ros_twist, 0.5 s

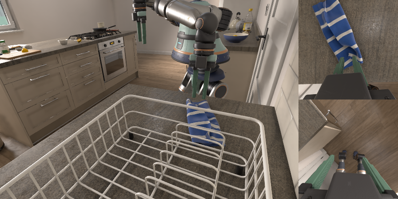R 404 74 1093, 0 0 -100, 0 -100 0, 80. L 333 535 962, 11 13 -99, 74 -68 -1, 22. Camera 650 995 1236, -24 -85 -47, -95 30 -5

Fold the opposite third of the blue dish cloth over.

right_twist: {linear: {x: 0.000, y: 0.000, z: 0.000}, angular: {x: 0.00, y: 0.00, z: 0.00}}
right_gripper: {position: 0.080}
left_twist: {linear: {x: 0.005, y: -0.004, z: -0.058}, angular: {x: 0.00, y: 0.00, z: -0.28}}
left_gripper: {position: 0.022}
